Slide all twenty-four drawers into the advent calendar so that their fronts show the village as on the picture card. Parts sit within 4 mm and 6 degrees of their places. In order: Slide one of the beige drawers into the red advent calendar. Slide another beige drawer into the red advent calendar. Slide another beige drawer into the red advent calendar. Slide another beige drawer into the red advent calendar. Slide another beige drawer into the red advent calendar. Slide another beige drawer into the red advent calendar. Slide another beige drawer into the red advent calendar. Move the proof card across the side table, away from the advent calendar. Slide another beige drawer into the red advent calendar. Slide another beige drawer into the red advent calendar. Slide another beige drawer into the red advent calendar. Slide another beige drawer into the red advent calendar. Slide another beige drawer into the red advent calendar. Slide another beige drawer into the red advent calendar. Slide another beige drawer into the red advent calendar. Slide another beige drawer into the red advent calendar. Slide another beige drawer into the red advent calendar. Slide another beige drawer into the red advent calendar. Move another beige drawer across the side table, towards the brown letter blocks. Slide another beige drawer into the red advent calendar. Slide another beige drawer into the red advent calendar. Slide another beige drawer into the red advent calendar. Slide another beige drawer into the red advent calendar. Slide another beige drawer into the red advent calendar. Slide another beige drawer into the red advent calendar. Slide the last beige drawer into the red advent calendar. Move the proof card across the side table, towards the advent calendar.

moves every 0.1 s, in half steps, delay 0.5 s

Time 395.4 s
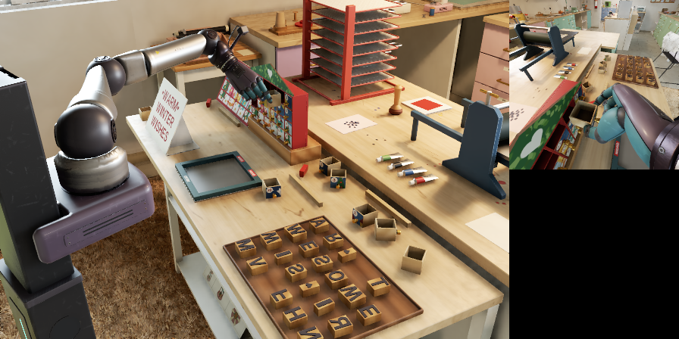C529 R503644624553582524542499409025t514519624i515573625m507545563r490543556l478542551e401610572

R503498504
hold
hold
hold
Rt502512498
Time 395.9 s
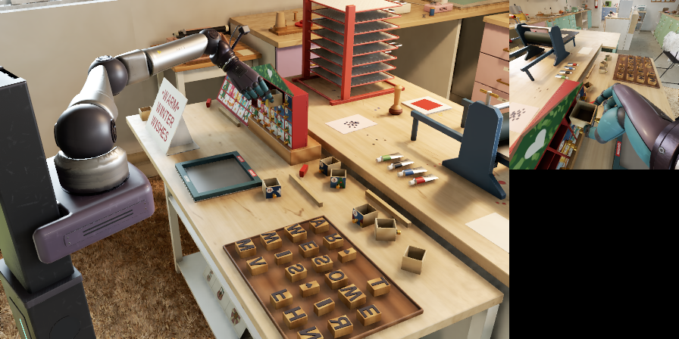C529 R503644624553581525543500410025t514519624i515573625m507545563r490543556l478542551e400610572

hold
R500502496
R501502494501500498500
R503502495
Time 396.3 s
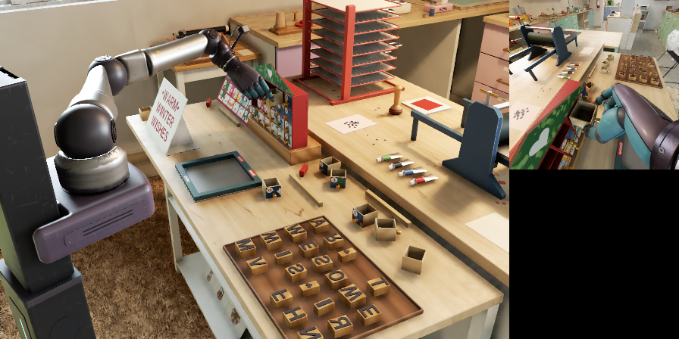C529 R504644625553581526544500410025t514519624i515573625m507545563r490543556l478542551e400610572

R504502497
R506500501
R508500502
R512500504
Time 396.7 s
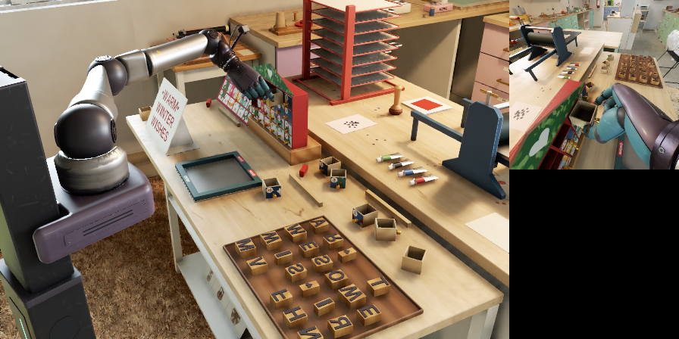C529 R504644625553580526544500410025t515519624i515573625m507545563r490543556l478542551e400610572

R516500504
R518500505
R517500506500498500500
R517500506
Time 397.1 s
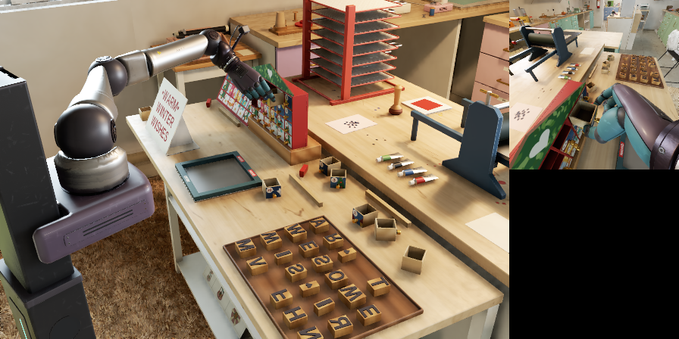C529 R505644625554580526544500410025t515519624i515573625m507545563r490543556l478542551e401611572

R517500506
R516500504
R511500501
hold
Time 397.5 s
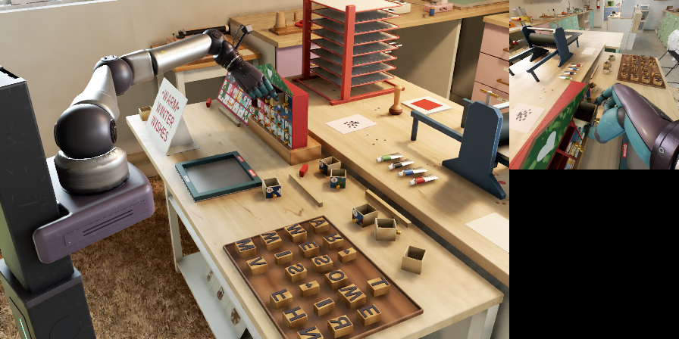C529 R507644626554580526544500410025t515519624i515573625m507545563r490543556l478542551e405610572

hold
hold
Rt501506499i501494499
Rt500499500i500499500
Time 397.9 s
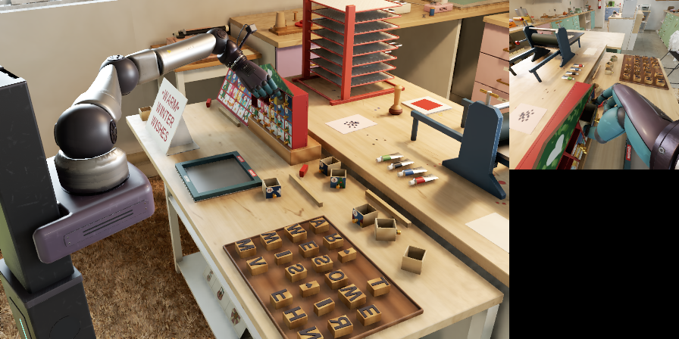C529 R510644628553580526545500410025t515519624i515573625m507545563r490543556l478542551e408610572

Rt500498500i500502500
Rt500496500i500504500
Rt500495500i500506500m500499503r500499502l500499501
Rt500496500i500505500m500499507r500497503l501497503
Rt500498500m500498507r500499505l500499504
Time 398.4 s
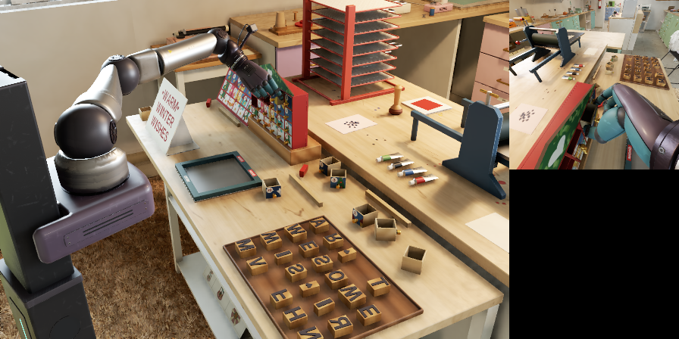C529 R510644628553580527545500411026t515518624i515574625m507545563r490543556l478542551e408610572

Rm500499507r500499504l501498504
R494500495m500500505r500501505l500499506
R485500490r500499505
R475500487r500499504e470500498
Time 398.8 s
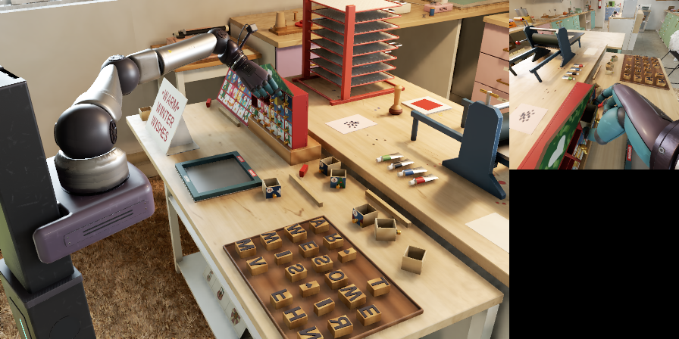C529 R510644628554580527545500411033t515513624i515579625m507544566r490542557l478541552e408610572

R471502485501500498500
R475504487t500503500i500497500r500500501
R485504490t501508500i501493500m500500499r500500499l501500499
Rt500511500i500490500m500500501r500500501l501500500
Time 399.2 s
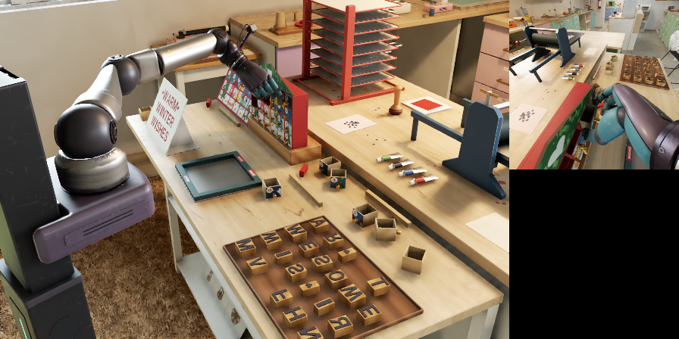C529 R509644627553580527545500411034t515513624i515580625m507544573r490541563l478539558e407610572

Rt500511500i500488500
R504500500t500510500i500489500l500500501
R512502504t500508500i500495500
R517502506t500503500i500496500
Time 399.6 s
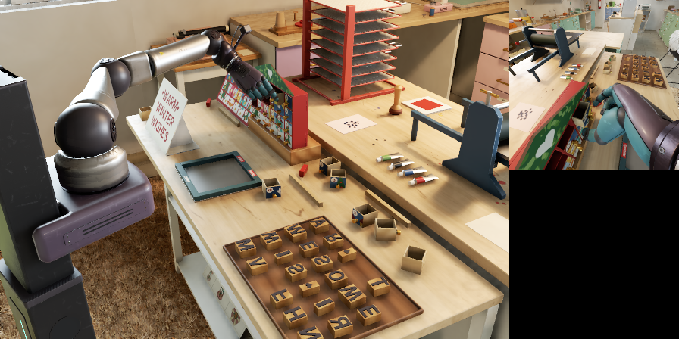C529 R505644626554580527545500411030t515516624i515578625m507544574r490540565l478539559e402612572

R521502508i500499500
R523500507t500502499i500494499m500500499r500500499l500500499
R521500506t501508498i501490497m500500497r500500497l500500498
R520500506t501509498i502489497l501500497
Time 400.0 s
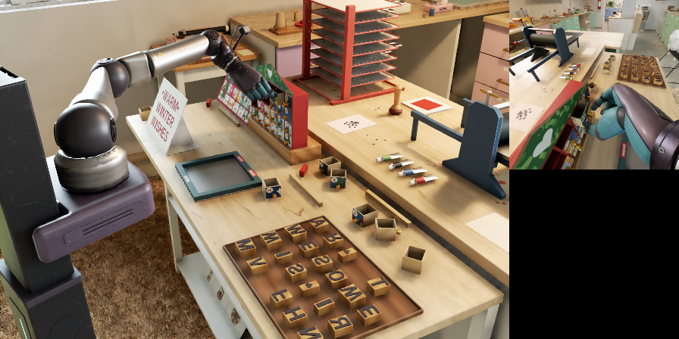C529 R506644626554580527545500411011t515528624i516565625m507544574r490540566l479539560e402612572

R516500504t501509498i501492498m500500497r500500497
R513498500t501509498m500500497r500500497l501501497
Ri500499500m500500497r500500497
Rt499494502i498511503m500500502r500500502l500500502
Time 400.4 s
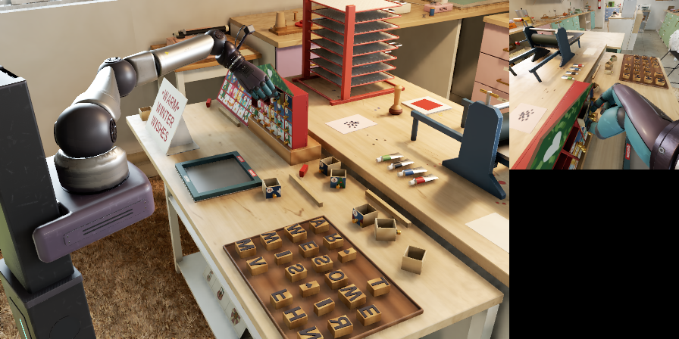C529 R509644628554580527545500411007t515530624i516560625m507544573r490540565l479539559e407611572

Rt499492502i498512503m500500502r500501504l500499503
Rt499493502i498513503
Ri499509502m499500502r500500502l500500502
R500502496
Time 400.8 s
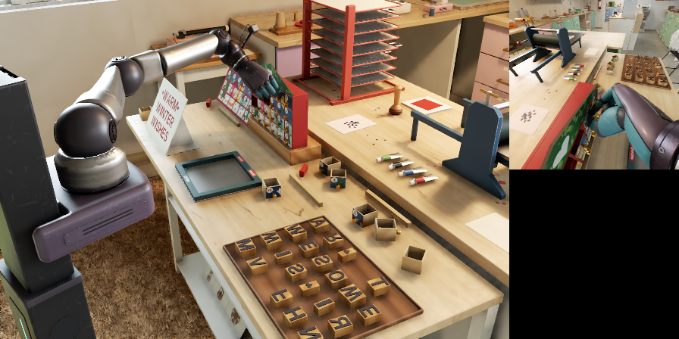C529 R512644629554580527545500410000t516538622i517552623m507544569r490540561l479540555e411611572

R491500491
R480498486t500496500i499507500m500500501
R468494475500496500500i500503499
R466490460499492502500t500495500
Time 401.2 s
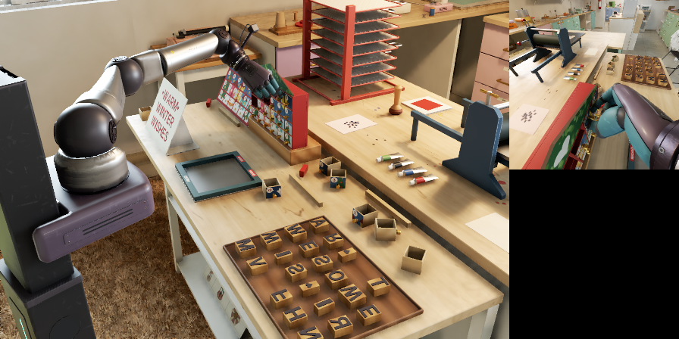C529 R512644629554580527545500411008t515531624i515564626m507544572r490541565l479539558e411611572

R482496444498488504500t500494500i500502499
R504502430497484505500t500494500i500503500
R529510416496480507500t500493500i500506500e459476493
R547514407495476509500
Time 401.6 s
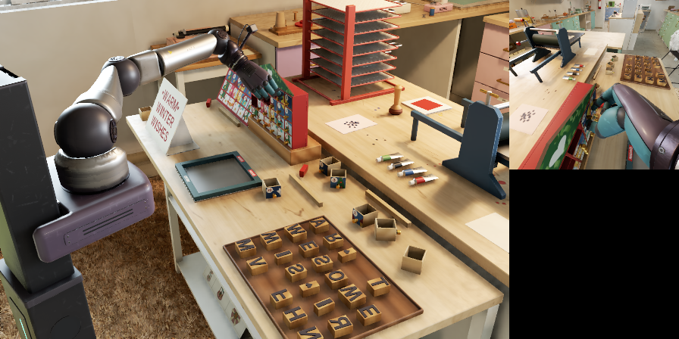C529 R509644627554580527545500411013t515528624i515570626m506544574r490540566l479539559e406611572

R559520398494474508500t500494500i500506500
R565524394494474508500t500495500
R565526394492474507500t501495500i500504500e519446498
R567526395493474505500t501495500i500504500
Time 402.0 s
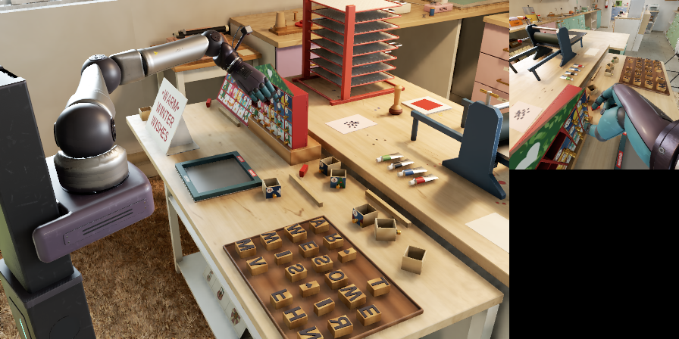C529 R508643617549582531553500415021t515522624i515572625m506544574r490540566l479539559e395608571

R569524396493474505500
R570522394493474505500t500497500i500504500
R570524394492476507500i500502500e581406485
R570526394492476507500t500498500i500502500
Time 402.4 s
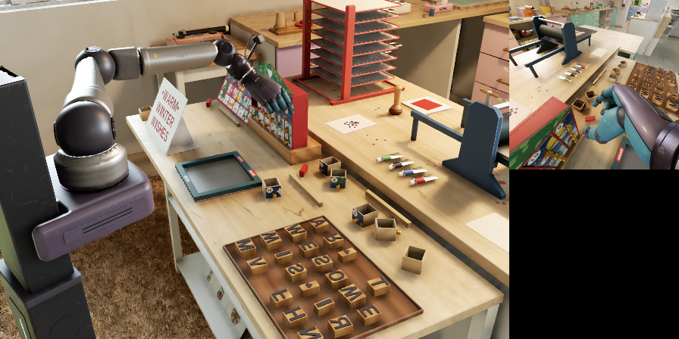C529 R518647600540585535565501424030t515516624i515578625m506544574r490540566l479539559e395602570

R567526395493474505500
R565526394493474505500t500498500i500502500e619388446
R566528397491474504500
R569530400491474504500t500498500
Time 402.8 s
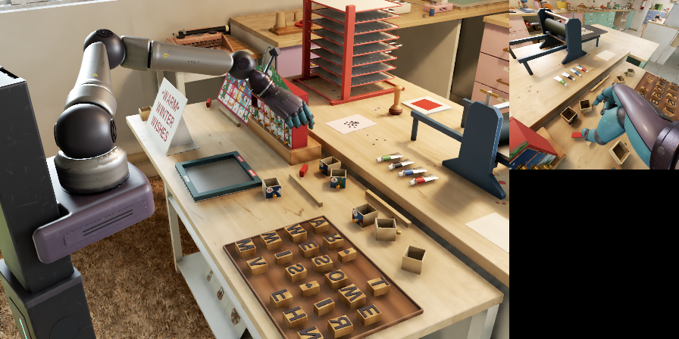C529 R529651583531588536576500435036t515512624i515582625m506544574r490540566l479539559e405589569

R572530402491474504500i500501500
R575530401491474504500
R576528399492474503500
R574526399492474503500
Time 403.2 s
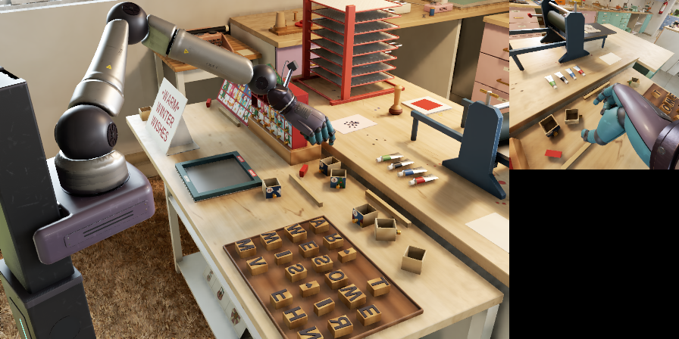C529 R540656566522591536585501447039t515510624i515584625m506544574r490540566l479539559e426571561

R574524399492474503500
R570526401490476502500
R565530407493476501500
R559532415493478501500
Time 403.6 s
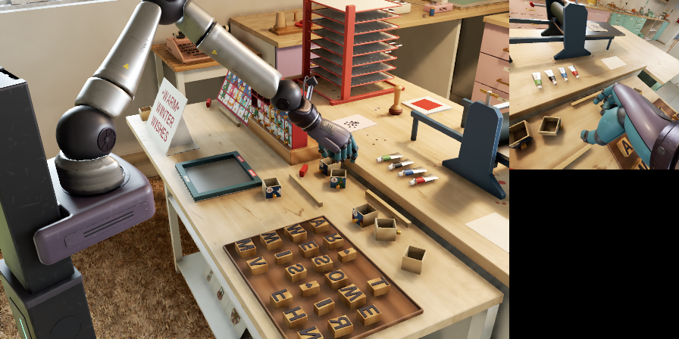C529 R552661550514593534592501460041t515509625i515585625m506544574r490540566l479539559e453558540

R551532423493480501500
R544530431493484501500
R536532442496486500500
R531536453497488501500
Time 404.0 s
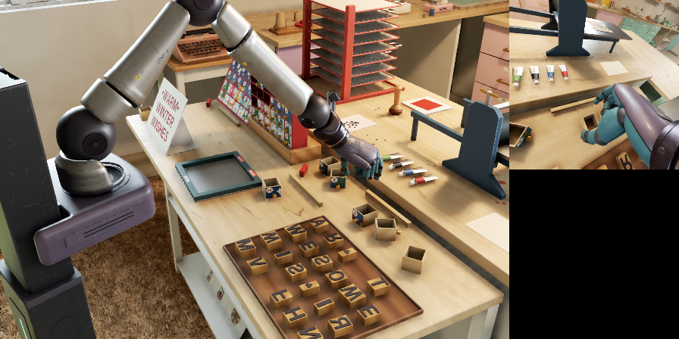C529 R564666533508595531597500474041t515509625i515585625m506544574r490540566l479539559e472556516

R523540464498490499500
R514540478498494499500
R506538488
R501532494
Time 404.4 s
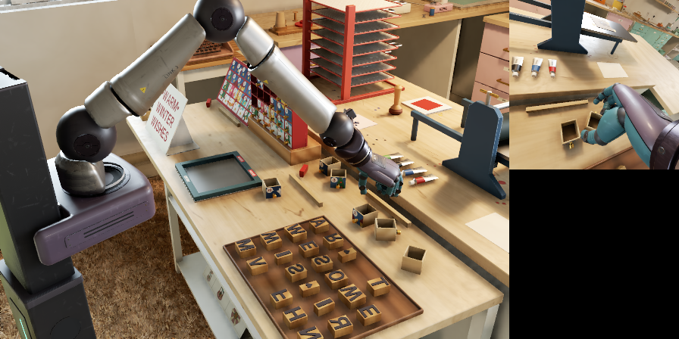C529 R572671521504596527599500484041t515509625i515585625m506544574r490540566l479539559e481561503

R498524499
hold
hold
hold
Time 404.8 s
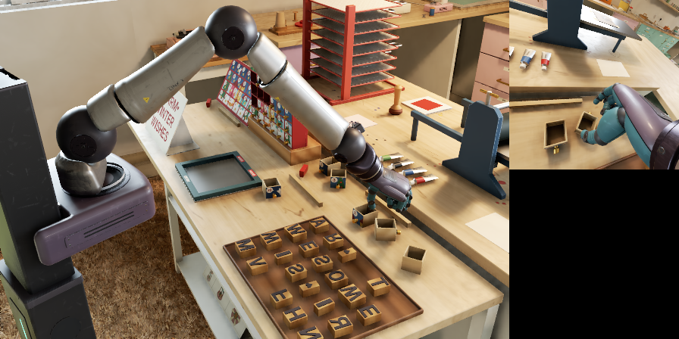C529 R576677516503596526599500489041t515509625i515585625m506544574r490540566l479539559e486567496

hold
hold
hold
R496502500
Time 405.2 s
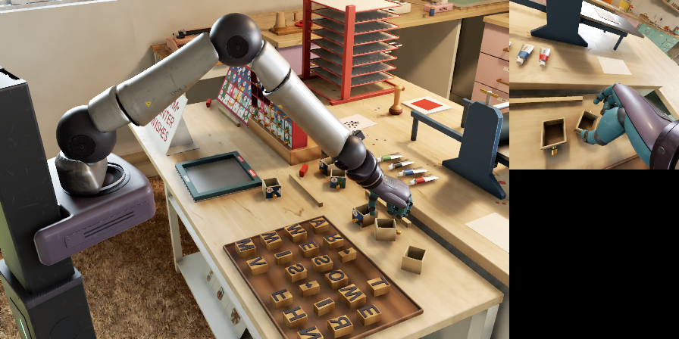C529 R576680516503596526599500489041t515509625i515585625m506544574r490540566l479539559e488568494

hold
R496502500
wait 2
R491514500
R487528500
R486540497498500499500
R488540496
R491536500
R495528502
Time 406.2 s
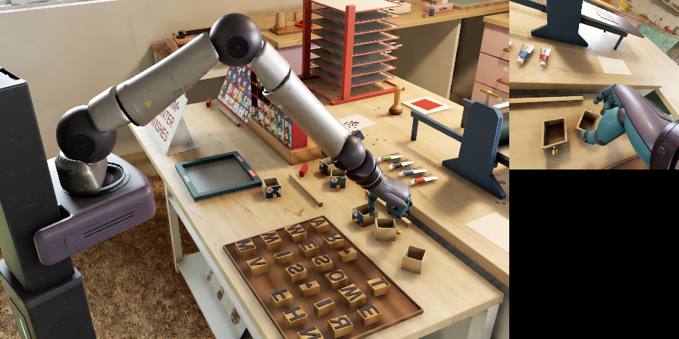C529 R576680517503596526599500489041t515509625i515585625m506544574r490540566l479539559e488569494

R497518501
R497510501500498500500
R496504500
hold
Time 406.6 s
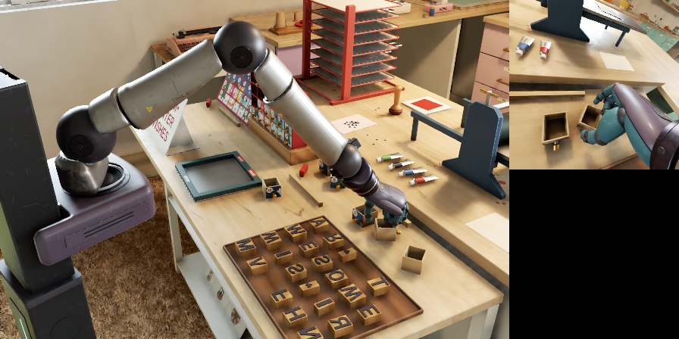C529 R574687516503597525599500489041t515509625i515585625m506544574r490540566l479539559e490572489

hold
hold
Rt500505500i500495500
hold
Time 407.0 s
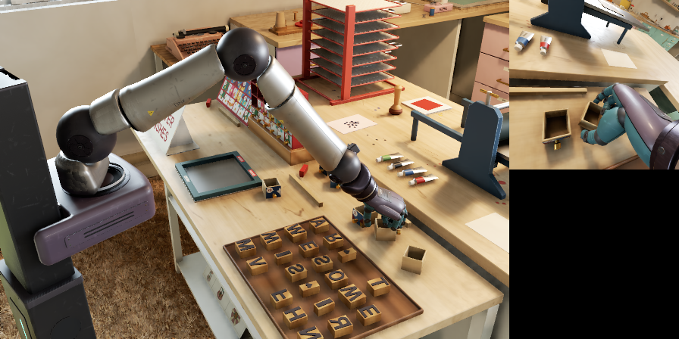C529 R574689517503597525599500489041t515509625i515585625m506544574r490540566l479539559e491574488

hold
Rt500503500i500495500
Rt500503500i500495500
Rt500503500i500495500
Rt500504500i500495500
Rt500499500i500499500
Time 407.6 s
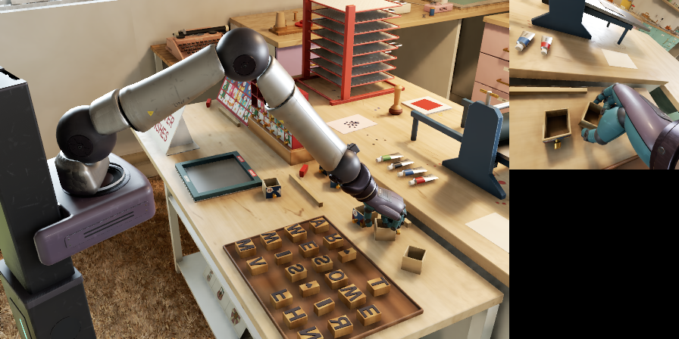C529 R574689517503597525599500490034t515513625i515580625m506544574r490540566l479539559e491574488

Rt500504499i500495499
Rt501509499i501491499m500500497r500500497l500500498
Rt501512498i501489498
Rm500500497l501500497
Rt500513498i501488498m500500497r500500497
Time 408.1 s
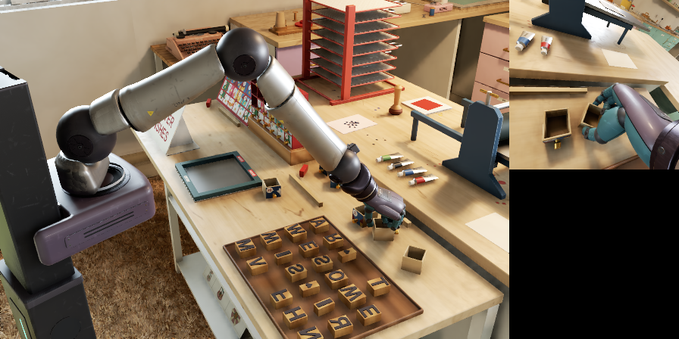C529 R574689517503597525599500490030t515515625i515576626m506544574r490540566l479539559e491574488

Rm500500497l501501497
Rm500500497r500500497
Rm500500497r499500497l500500498
Rm500500497l500500498
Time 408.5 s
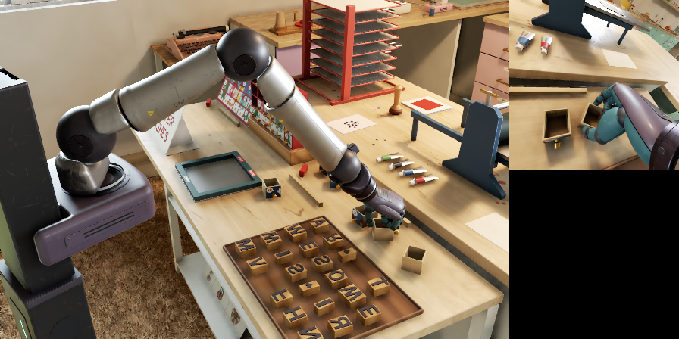C529 R574689517503597525599500490028t515516624i515574625m506544571r491540563l479539557e491574488

Rt501512499m500500497r500501497l500500498
R498500499
R496488498500502500500m500501498r500501498l500501499
R492476498500504500500
R482466500500508500500
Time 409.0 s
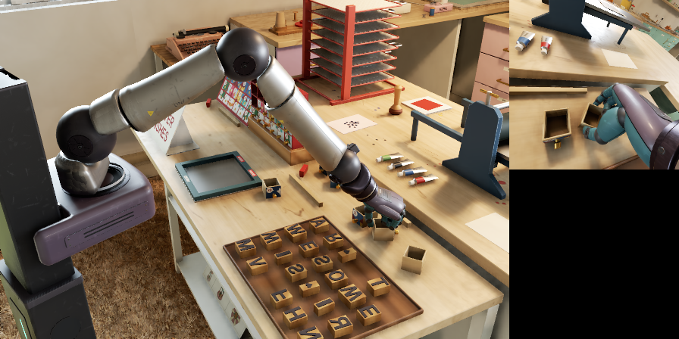C529 R574689517503597525599500490028t515516624i515574625m506544567r490540559l479540554e491574488

R471464503500514500500m500500499r500501499l500501499
R457464505500522500500
R444466509500528500500e449434564
R427472508500532500500r499502499
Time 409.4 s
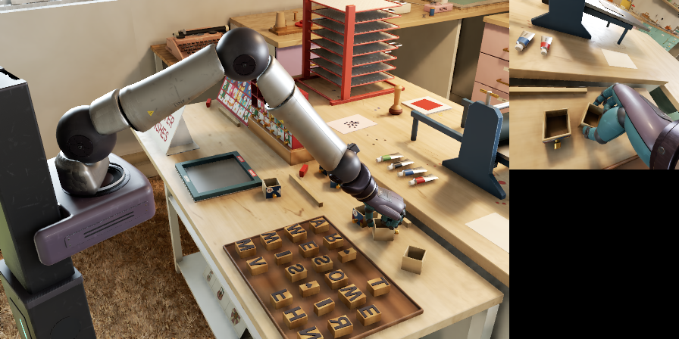C529 R574688517503597525599500489028t515516624i515574625m506544564r490541557l479540552e490572489

R415480504500536500500e441436560
R409486503498536499500
R408490505497538501500
R407490507497538501500e436450559
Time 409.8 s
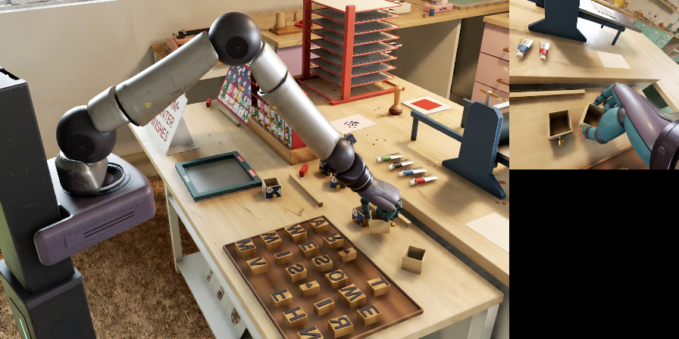C529 R569681518505597525598500480028t515516624i515574625m506545563r490542556l478541551e485564496

R407490507499538502500
R409490507500538500500
R411492511500538500500
R410496515499538502500
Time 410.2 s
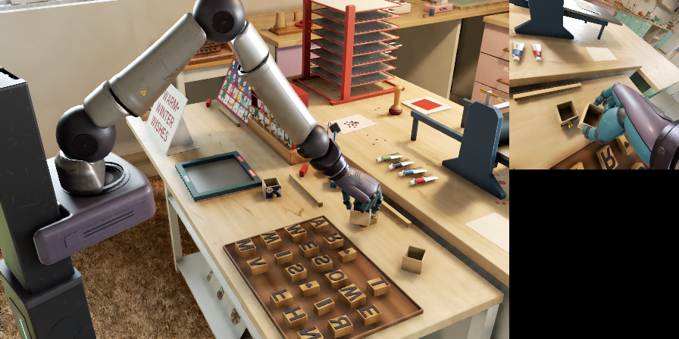C529 R556677519511597524592500460028t515516624i515574625m506545563r490543556l478542551e477556504

R407498515499538502500
R410498517499540502500
R416498520499540502500
R423500524499542502500
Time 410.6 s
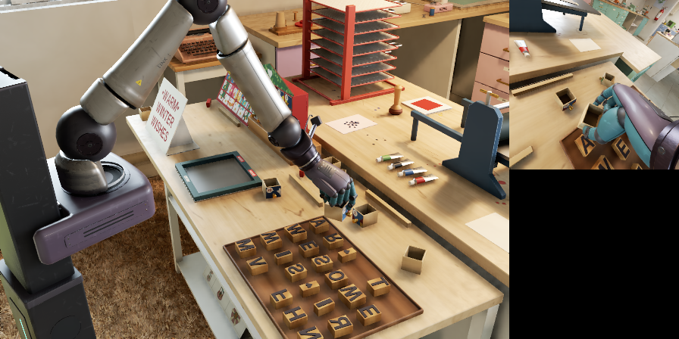C529 R542674521516597521581500441028t515516624i515574625m506545563r490543556l478542551e469550511

R426506525500542500500
R429508529500542500500
R430512532500542500500
R434514534499542502500
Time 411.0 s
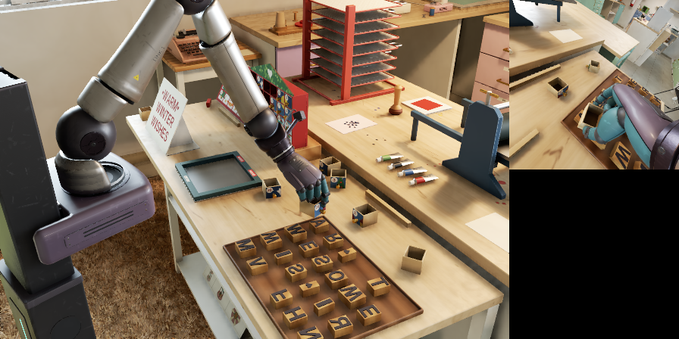C529 R527673524520597517565500424028t515516624i515574625m506545563r490543556l478542551e463547516

R434518536499544502500
R439522536499542502500
R441522537500542500500
R447524534500538500500
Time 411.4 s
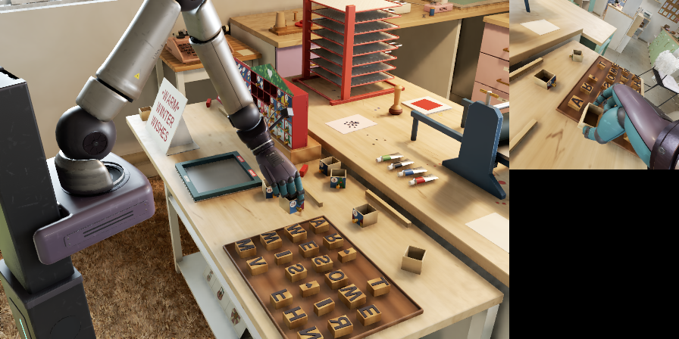C529 R515673528524597511545500410028t515516624i515574625m506545563r490543556l478542551e461548521

R452524532500536500500
R460524527502532501500
R465526525502528501500
R472530519502522501500
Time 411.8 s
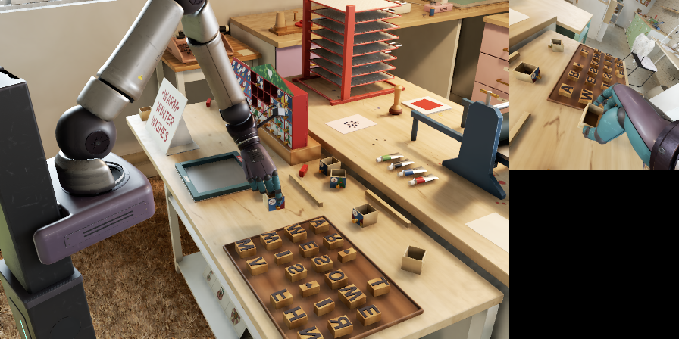C529 R504676534525597505521499402028t515516624i515574625m506545563r490543556l478542551e461552527

R476534512500516500500
R486534506
R492532503500504500500
hold
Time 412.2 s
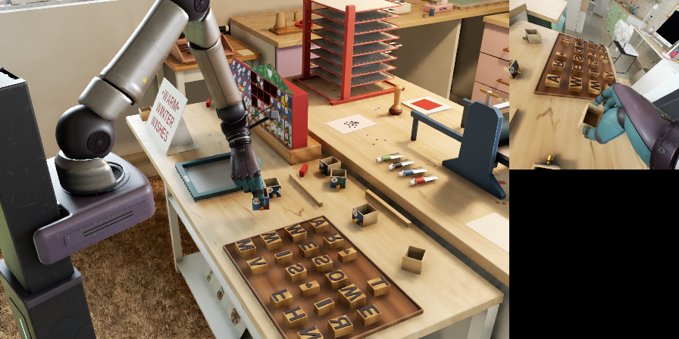C529 R496680540526597500500500400028t515516624i515574625m506545563r490543556l478542551e462557532

R501512498
hold
hold
hold
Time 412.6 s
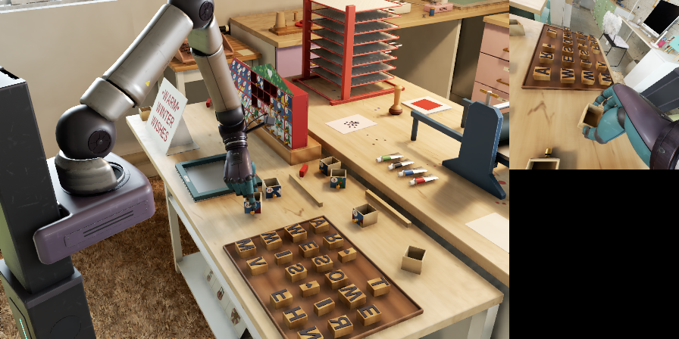C529 R493685542526597497491499400028t515516624i515574625m506545563r490543556l478542551e463561535

hold
hold
hold
R502502496
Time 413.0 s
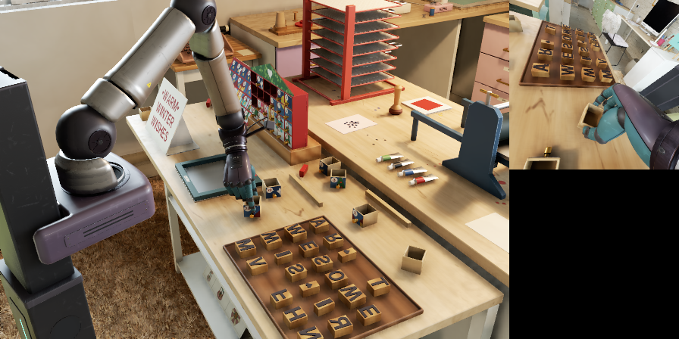C529 R493687542526597497491500400028t515516624i515574625m506545563r490543556l478542551e464562536

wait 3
R498506499e492488498
R498510499
R498512499
R498510499t501509499i501491499
Rt500503500i500497500
Rt500499500i500501500
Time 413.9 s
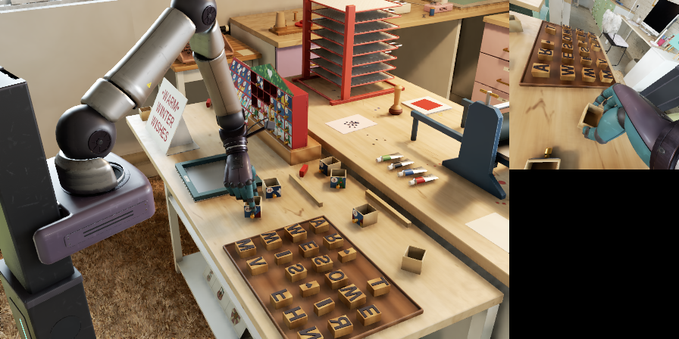C529 R493687542526597497491500400028t515516624i515574625m506545563r490543556l478542551e464562536

R501502498t500497500i500503500
Rt500495500i500505500
Rt500492500i500509500m500499505r500498504l500499504
Rt500495500i500507500m500498507l500499503
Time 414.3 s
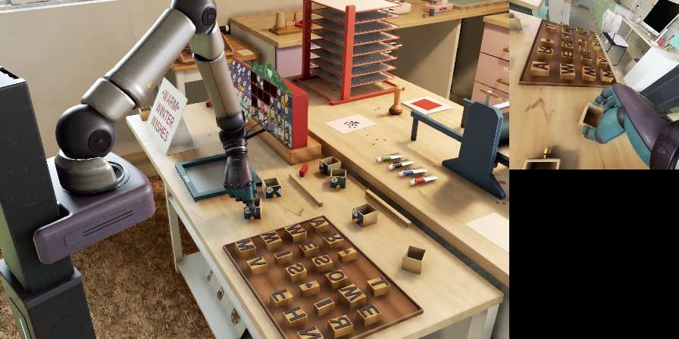C529 R493688542526597497491499400028t515516624i515575625m506545563r490543556l478542551e464563537

Rm500499509r500498507l501498506
Rm500500506l500499503
Rm500501504r500500502l500500503
Rt500501500r500500502l500500502
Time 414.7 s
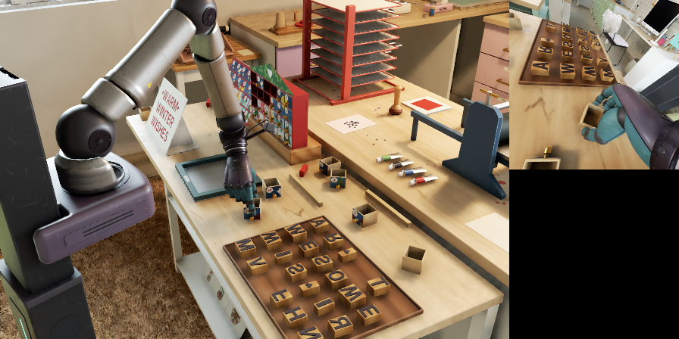C529 R493689542526597497491500400036t515511625i515580626m506544564r490543556l478541552e464563537

Rm500500502r500500502
Rm500500501
Rr500500502l501500501
hold
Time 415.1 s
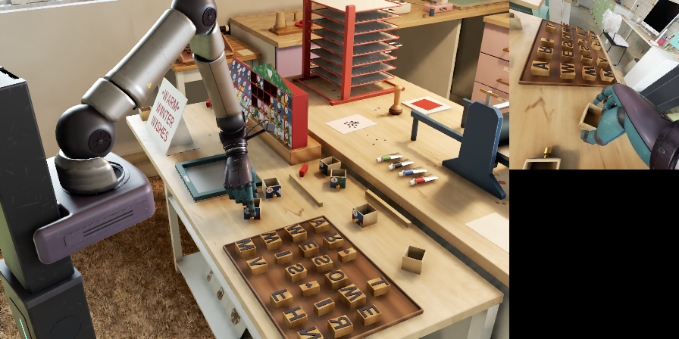C529 R493689542526597497491500400041t515509625i515585626m506544573r490541563l478540557e464563537

R499496497t500499500i500501500
R499482497r500499501
R503468495501498503500
R509456491500494504500
R524454483500490509500t500502500i500497500
R541460476500484513500t500507500i500493500m500500498r500501498l500500499
R558470469500478518500t500502500i500498500m500500499r500500499l500499500
